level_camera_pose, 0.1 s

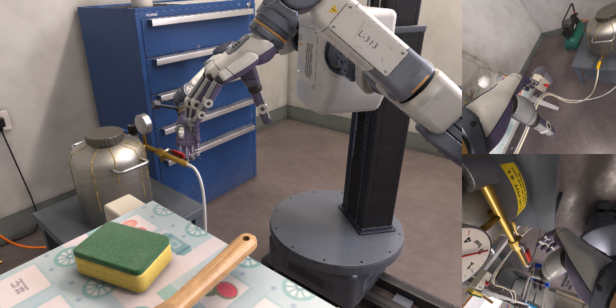R -166 446 1035, 8 -1 -100, -3 100 -1, 47, tips 15 16 124, 21 78 126, 4 78 125, -12 78 122, -28 80 110. L -8 202 575, 0 100 0, 99 0 13, 96, tips 15 12 123, 21 -106 124, 4 -106 125, -13 -107 122, -28 -104 102. Base. Camera 621, -2 42 91, 100 4 0
R459611509508499400497600499047t500500500i500500500m500500500r500500500l500500500 L498551394500600500599500513096t500500500i500500500m500500500r500500500l500500500 B500500500

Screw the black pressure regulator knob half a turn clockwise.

R458610512515503401490599501048t500499500i500501500m500499500r500501500
